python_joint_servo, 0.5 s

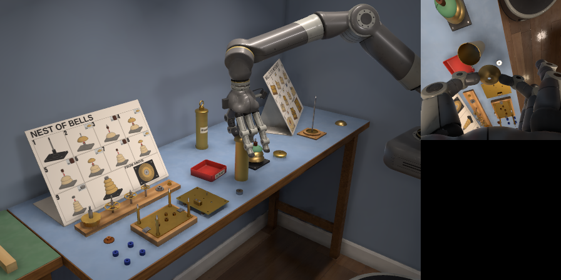R joints -29 45 36 70 -53 90 -129, 489 488 181, -1 -5 -100, -97 23 0, 36, tips 0 -34 158, 30 100 173, 0 26 160, -30 106 172. Torso joints 755. Camera -373 1380 701, 69 -61 -39, -66 -75 0
arm.servo_j([-0.500, 0.785, 0.626, 1.228, -0.921, 1.569, -2.257])
arm.gripper.move(0.036)
arm.move_thumb(0.000, -0.034, 0.158)
arm.move_index(0.030, 0.100, 0.173)
arm.move_middle(0.000, 0.026, 0.160)
arm.move_ring(-0.030, 0.106, 0.172)
torso.move(0.755)

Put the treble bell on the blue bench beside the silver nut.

arm.servo_j([-0.602, 0.969, 0.623, 1.188, -0.970, 1.430, -2.084])
arm.gripper.move(0.021)
arm.move_thumb(0.000, -0.031, 0.156)
arm.move_middle(0.000, 0.022, 0.158)
arm.move_ring(-0.030, 0.111, 0.167)
